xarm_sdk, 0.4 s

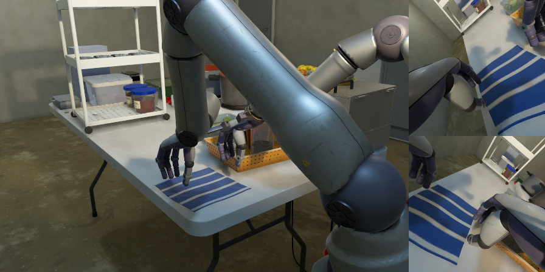R 575 235 76, 0 8 -100, 91 42 3, 40, tips 17 23 137, 25 79 138, 6 79 138, -14 80 134. L 510 403 68, 3 4 -100, -91 -41 -4, 39, tips 17 -23 137, 25 -79 138, 5 -79 138, -14 -80 134. Camera -368 519 481, 93 -20 -32, -22 -98 -3
right.set_servo_cartesian([575.1, 235.5, 75.7, 178.3, -4.1, 115.0])
right.set_gripper_position(320)
right.move_thumb(16.7, 22.9, 136.8)
right.move_index(25.0, 79.3, 138.4)
right.move_middle(5.5, 79.2, 138.0)
right.move_ring(-14.4, 80.1, 134.0)
left.set_servo_cartesian([510.1, 402.8, 68.3, -177.6, 1.6, -65.7])
left.set_gripper_position(314)
left.move_thumb(16.7, -23.4, 137.2)
left.move_index(24.9, -78.6, 137.9)
left.move_middle(5.5, -79.3, 137.9)
left.move_ring(-14.3, -79.6, 134.0)

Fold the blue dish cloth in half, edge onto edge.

right.set_servo_cartesian([579.9, 251.6, 60.5, 177.8, -5.0, 114.6])
right.set_gripper_position(313)
right.move_thumb(16.6, 23.5, 136.8)
right.move_index(24.6, 79.4, 138.4)
right.move_middle(5.5, 79.1, 138.0)
right.move_ring(-14.8, 79.9, 134.1)
left.set_servo_cartesian([510.1, 402.7, 68.2, -177.6, 1.6, -65.7])
left.set_gripper_position(312)
left.move_thumb(16.5, -23.5, 137.3)
left.move_index(24.6, -78.7, 137.9)
left.move_middle(5.5, -80.0, 137.6)
left.move_ring(-14.0, -79.2, 133.9)
